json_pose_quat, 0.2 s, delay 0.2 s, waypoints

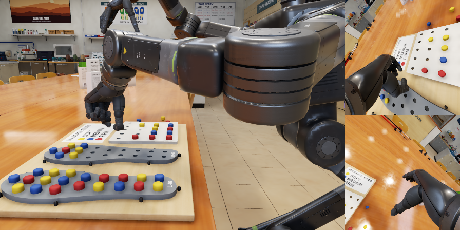R 582 -117 323, 0 0 -100, 100 0 0, 96, tips 15 -12 123, 21 106 124, 4 106 125, -13 107 122, -28 104 102. L 534 181 52, 0 0 -100, -70 71 0, 11, tips 18 -29 106, 17 -66 107, 6 -43 74, -10 -40 66, -22 -39 59. Camera 345 770 230, 6 -97 -22, -100 -6 1
{"right": {"position": [0.582, -0.117, 0.323], "rotation": [0.000, -0.707, -0.707, 0.001], "gripper": 0.096, "thumb": [0.015, -0.012, 0.123], "index": [0.021, 0.106, 0.124], "middle": [0.004, 0.106, 0.125], "ring": [-0.013, 0.107, 0.122], "little": [-0.028, 0.104, 0.102]}, "left": {"position": [0.534, 0.181, 0.052], "rotation": [0.001, -0.380, 0.925, 0.000], "gripper": 0.011, "thumb": [0.018, -0.029, 0.106], "index": [0.017, -0.066, 0.107], "middle": [0.006, -0.043, 0.074], "ring": [-0.010, -0.040, 0.066], "little": [-0.022, -0.039, 0.059]}}

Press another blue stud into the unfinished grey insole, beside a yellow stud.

{"right": {"position": [0.582, -0.118, 0.323]}, "left": {"position": [0.472, 0.125, 0.052], "rotation": [-0.001, -0.375, 0.927, 0.000], "thumb": [0.018, -0.028, 0.106], "index": [0.018, -0.066, 0.108], "middle": [0.007, -0.043, 0.073], "ring": [-0.010, -0.040, 0.065], "little": [-0.021, -0.039, 0.059]}}
